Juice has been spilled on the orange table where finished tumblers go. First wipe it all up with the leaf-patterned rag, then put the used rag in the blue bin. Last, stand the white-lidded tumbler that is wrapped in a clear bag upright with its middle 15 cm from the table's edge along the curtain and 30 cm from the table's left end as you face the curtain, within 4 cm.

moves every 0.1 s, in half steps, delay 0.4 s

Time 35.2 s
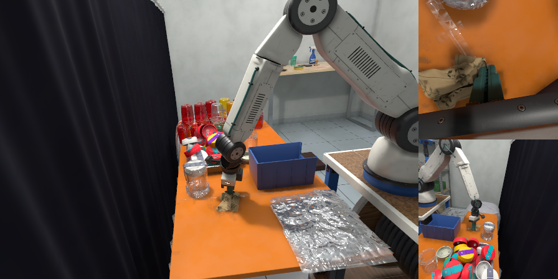C523 R507638443498596527527474593003

R495500516
R497500516
R499500516500500498500
R499500516
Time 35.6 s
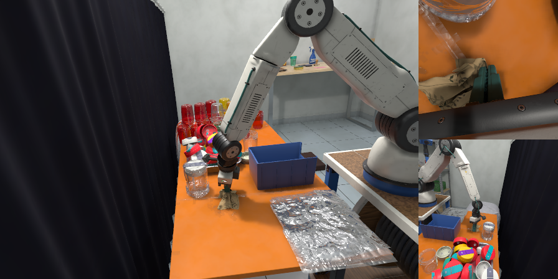C523 R505638446498596527527474593003

R501500518500500498500
R503500518
R504500518498500498500
R506500519498500496500
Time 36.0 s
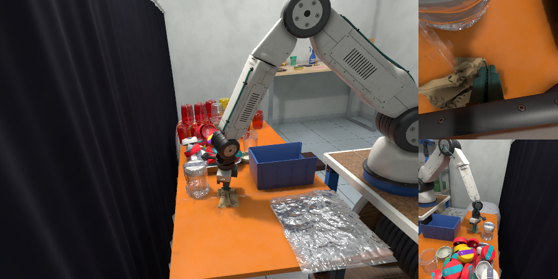C523 R504638449499596527526474593003

R506500519500500496500
R506500519500500496500
R508502519498500496500
R508502519498500496500
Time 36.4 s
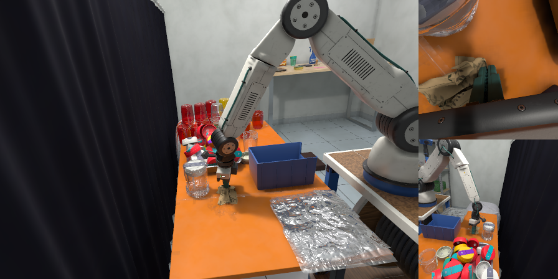C523 R505638453501597526526475593003

R510500521499500494500
R512500519
R507502511500500498500
hold
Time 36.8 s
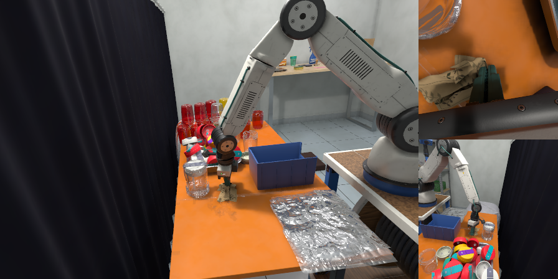C523 R507639458503597525525475593003

hold
R502500500
R502496500
R500476500498500500500
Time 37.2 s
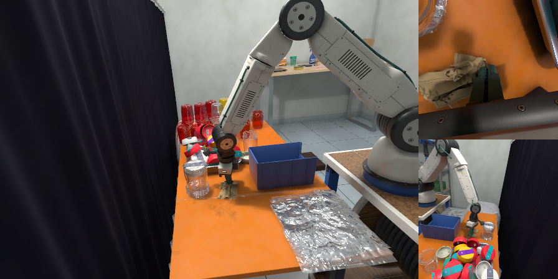C523 R508639461506597525524475594003

R500450500494500500500
R500422498492500501500
R498404496490500503500
R498396496488500503500
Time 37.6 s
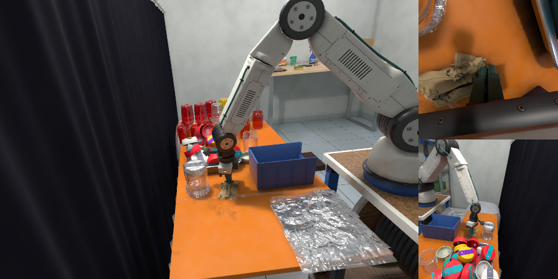C523 R508638461506597525524475594003

R498394498488500503500
R498394498488500503500
R500396498486500503500
R504396496486500503500
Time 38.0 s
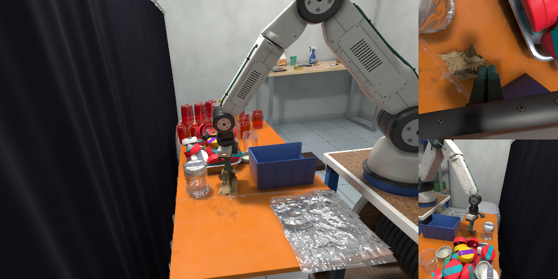C523 R508619460504598518525482595003

R512398497488500503500
R538410501490496501500
R564426505490490501500
R586452507494488500500
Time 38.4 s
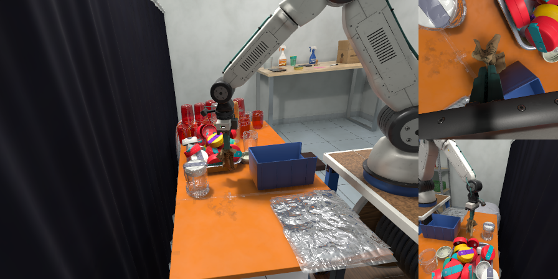C523 R508596459501600508525492596003

R598478508498486498500
R603492511500484498500
R605496511500484500500
R607498511500484500500
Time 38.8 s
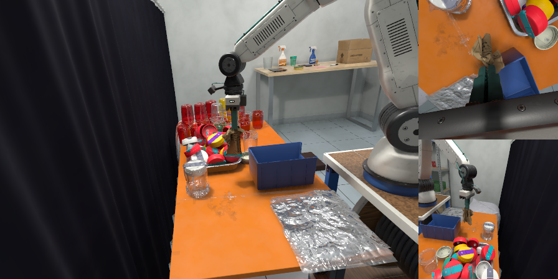C523 R519577460499600500520500598003

R605502511502486498500
R596520508502486498500
R582542507500486498500
R556564507500492498500
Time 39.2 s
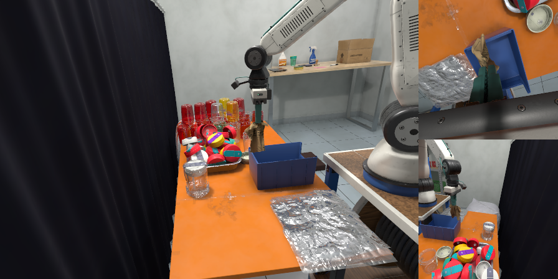C523 R542575462499600499508501600003

R530578504
R512586501
R502586500
R500586500
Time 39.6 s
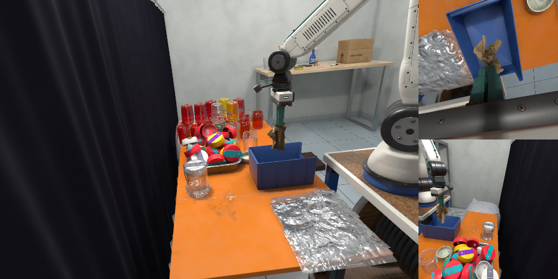C523 R562582464500600500498500600003

R500588500
R500586500
R500580500
R500564500
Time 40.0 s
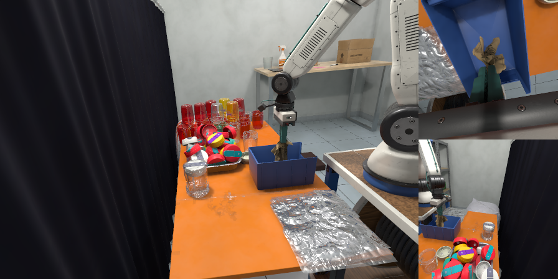C523 R564601464500600500498500600003

R500544500
R502522500
hold
R500500500
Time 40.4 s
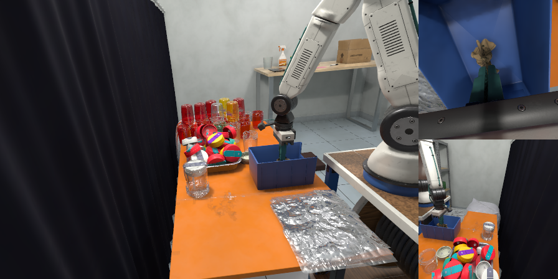C523 R564620464500600500498500600003

hold
R500500500500500500540
R500500498500500500540
R500500498500500500540
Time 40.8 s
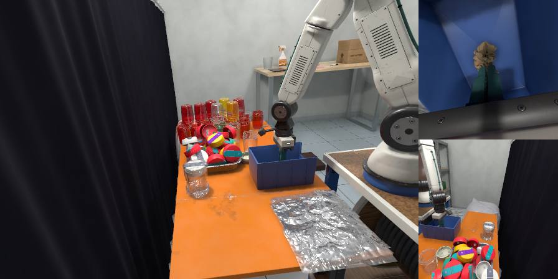C523 R564624464500600500498500600003

R500498500500498500540
R500498500500498500539
R500500500
hold
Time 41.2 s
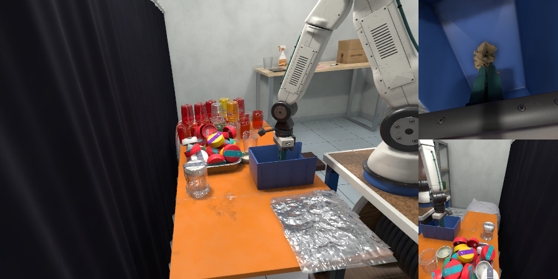C523 R564624464500600500498500600003

hold
hold
R500474500
R500446500
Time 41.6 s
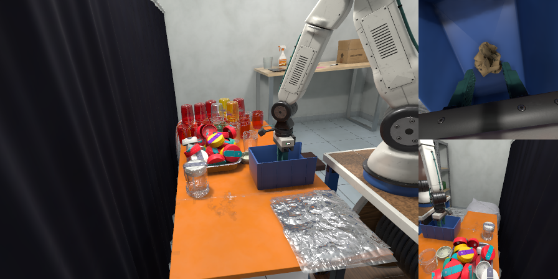C523 R564624464500600500497500600044

R500422500
R498408500
R484402497
R462410495500502500513
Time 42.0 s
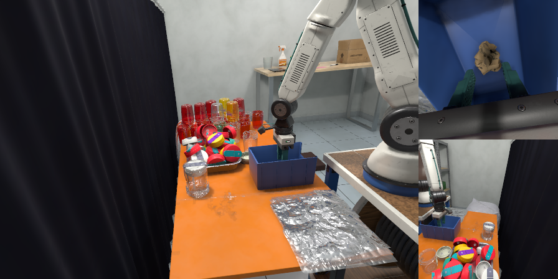C523 R564620464500600500497500600044

R435440491
R409470486498500500523
R397490483
R395498483500500500510
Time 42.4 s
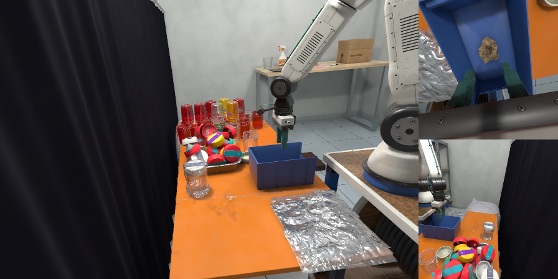C523 R561600463500600500498500600044

R395502483
R395502483500500500510
R395500483
R395500483500498502510
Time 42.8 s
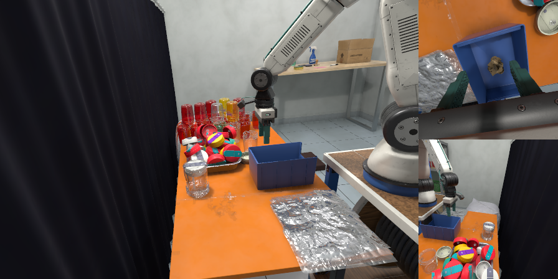C523 R542593460500600500498500600078

R395500483
R397502483500500502509
R401502486
R409500486498500500504
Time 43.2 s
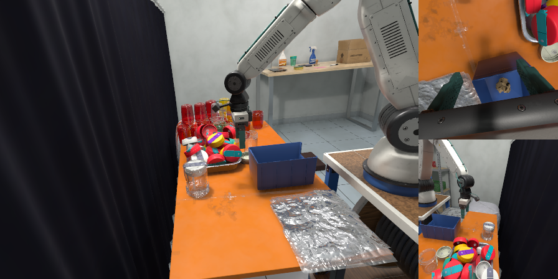C523 R518593457501600500498500600098

R429500488
R454500492500500502500
R478498496
R494500500
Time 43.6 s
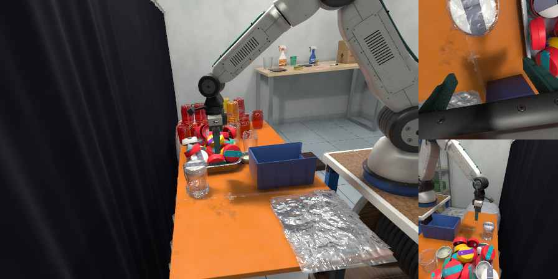C523 R495593453500600500497500600110

hold
hold
R480512498
R460528497
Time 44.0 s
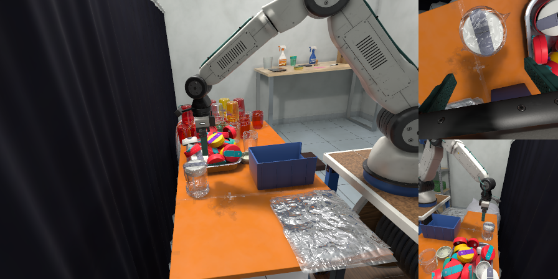C523 R487593452500600500497500600110

R454546494
R458552495
R472558498
R488560499
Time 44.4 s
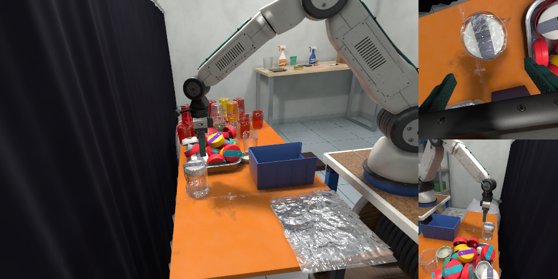C523 R483595452500600500498500600110

R496560500
R500558500
R502550500
R500538500
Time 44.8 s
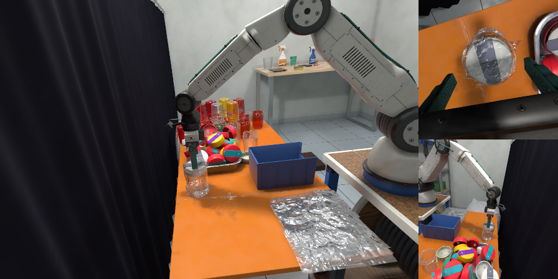C523 R476607451500600500498500600110

R500520500
hold
hold
hold
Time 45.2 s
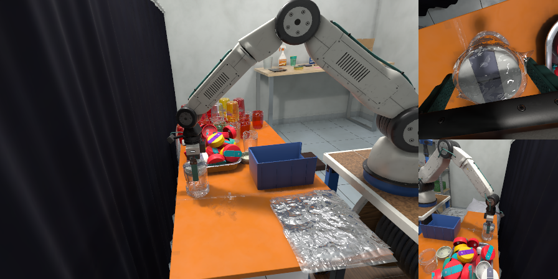C523 R476619451500600500498500600110

R500500500500500500495
hold
hold
hold
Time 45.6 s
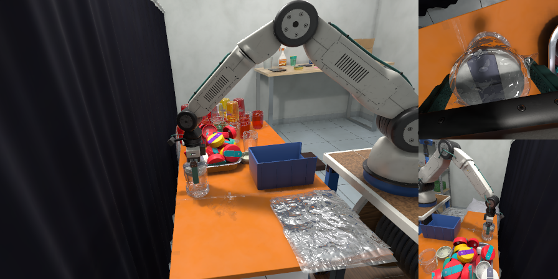C523 R476621451500600500498500600110

hold
R500498500500500500495
hold
R500500500500500500495
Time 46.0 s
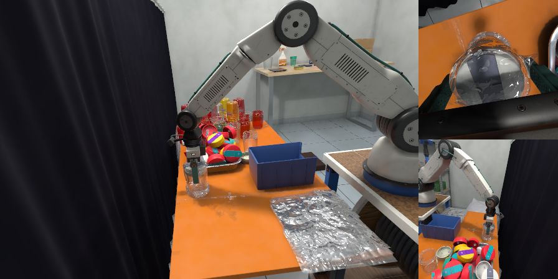C523 R476621451500600500498500600105

hold
R500500500500500500495
hold
R500500500500500500495
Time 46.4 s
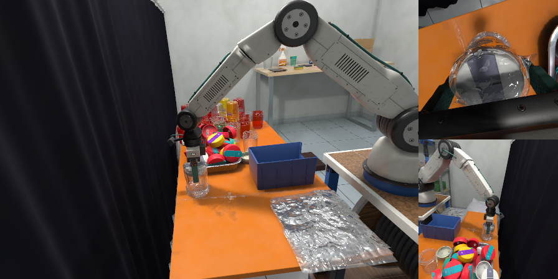C523 R476621451500600500498500600095

hold
R500500500500500500495
hold
R500500500500500500495
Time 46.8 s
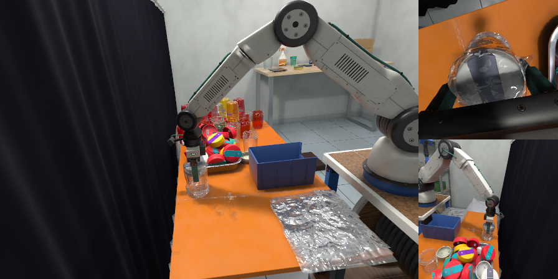C523 R476621451500600500498500600085

hold
hold
R502476498
R504456494
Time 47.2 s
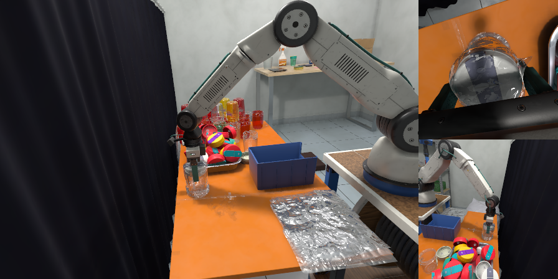C523 R476621451500600500498500600085

R518452481
R533462465
R549476444
R560494431
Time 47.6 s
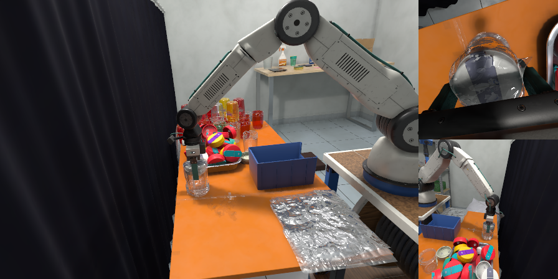C523 R476618451500600500498500600085

R560504433
R551508444
R533520465
R513526483
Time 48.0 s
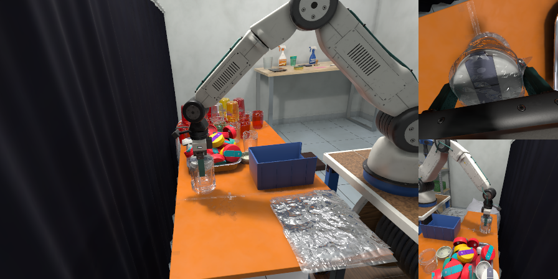C523 R484611441500600500498500600085

R504520496
hold
hold
hold
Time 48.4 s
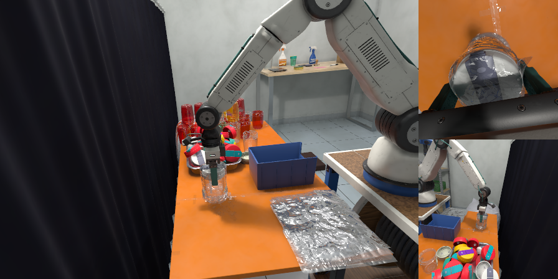C523 R494615431500600500497500600085

R500510500
R500520500
R500524500
R500520500
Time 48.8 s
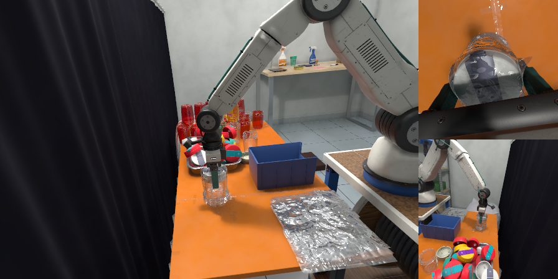C523 R494616431500600500497500600085

R500510500
hold
hold
R500502500500500500526
